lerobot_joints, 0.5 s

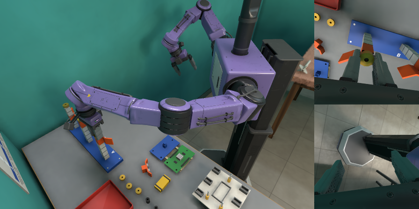R joints 151 59 36 136 -9 -108 10, 255 -221 192, -49 -1 -87, -86 16 48, 94. L joints 107 35 70 58 -38 -108 -67, 637 295 185, -1 0 -100, 84 -54 -1, 27. Torso joints 712. Base. Camera 305 772 758, 11 -76 -64, -99 -10 -6
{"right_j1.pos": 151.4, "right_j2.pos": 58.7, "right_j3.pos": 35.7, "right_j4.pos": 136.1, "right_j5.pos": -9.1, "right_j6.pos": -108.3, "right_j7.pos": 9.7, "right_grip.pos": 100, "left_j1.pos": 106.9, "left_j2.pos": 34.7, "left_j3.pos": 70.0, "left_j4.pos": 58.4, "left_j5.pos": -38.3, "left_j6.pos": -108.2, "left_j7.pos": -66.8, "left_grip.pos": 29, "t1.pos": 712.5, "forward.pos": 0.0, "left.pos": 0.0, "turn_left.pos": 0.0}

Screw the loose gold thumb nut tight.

{"right_j1.pos": 151.2, "right_j2.pos": 58.7, "right_j3.pos": 35.7, "right_j4.pos": 136.0, "right_j5.pos": -9.3, "right_j6.pos": -108.3, "right_j7.pos": 9.5, "right_grip.pos": 100, "left_j1.pos": 100.2, "left_j2.pos": 35.7, "left_j3.pos": 82.7, "left_j4.pos": 57.9, "left_j5.pos": -44.4, "left_j6.pos": -114.3, "left_j7.pos": -136.1, "left_grip.pos": 0, "t1.pos": 713.2, "forward.pos": 0.1, "left.pos": 0.0, "turn_left.pos": 0.0}
